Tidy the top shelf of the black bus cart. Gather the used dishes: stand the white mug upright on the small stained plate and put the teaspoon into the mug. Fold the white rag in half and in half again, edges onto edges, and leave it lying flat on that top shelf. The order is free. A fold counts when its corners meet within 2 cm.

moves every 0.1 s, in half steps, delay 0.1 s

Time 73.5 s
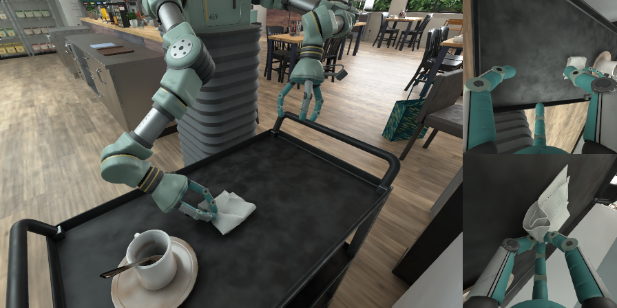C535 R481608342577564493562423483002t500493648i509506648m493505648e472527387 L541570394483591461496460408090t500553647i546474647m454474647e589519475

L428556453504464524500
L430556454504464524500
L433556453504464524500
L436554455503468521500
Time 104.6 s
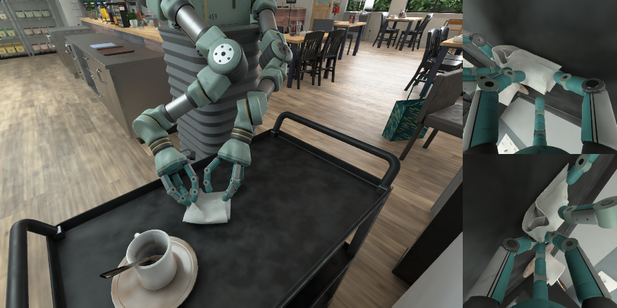C535 R466609355548564439529423443001t500494648i509506648m493506648e494532406 L488607359466574442559565548054t500534646i531482647m469482647e534541455

L489498514t500503501
L489498514
L490498512
L494498510t500504501
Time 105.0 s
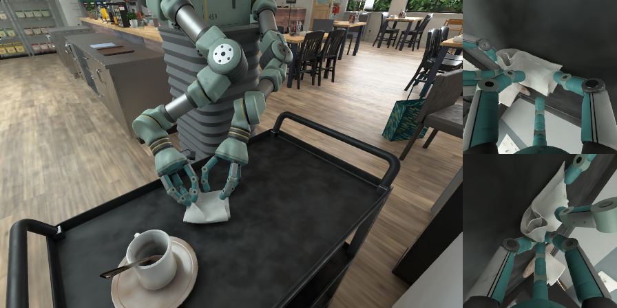C535 R466609354548564439529423443001t500494648i509506648m493506648e494532406 L486607360466574442559565548054t500534646i531482647m469482647e535542456

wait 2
Lt500505501
hold
Rt500527481i467480471m534479470
Rt500518487i476485480m525484479 Lt500505501
Rt500500496i494496493m505495493 Lt500506501
Rt500487499i508504498m491504498
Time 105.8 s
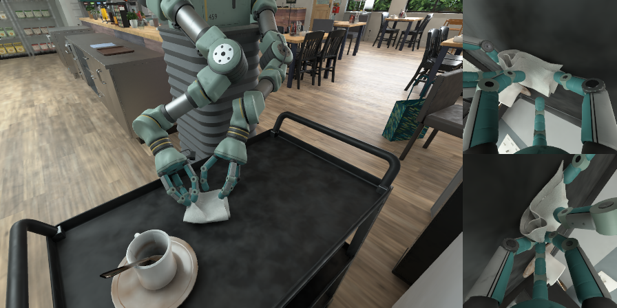C535 R466609355548564439529423443002t500492646i509505647m492505647e494532406 L486607361466574442559565548055t500534646i531482647m469482647e535542456

Rt500486500i510506499m488506499
Rt500486501i512507501m487508501
Rt500495501i506503501m494504501 Lt500506501
hold
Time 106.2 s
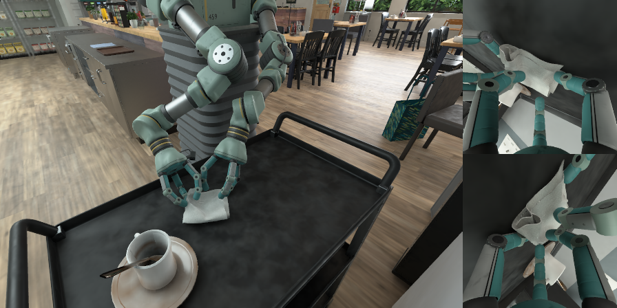C535 R466609355548564439529423443029t500477647i519511646m481511647e494532406 L486607361466574442559565548055t500535646i531482647m469482647e535542456

Ri499500500
Rt500501500m501499500 Lt500507502
Ri499500500
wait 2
R487490506
R472484511t500496500i504502500m496502500
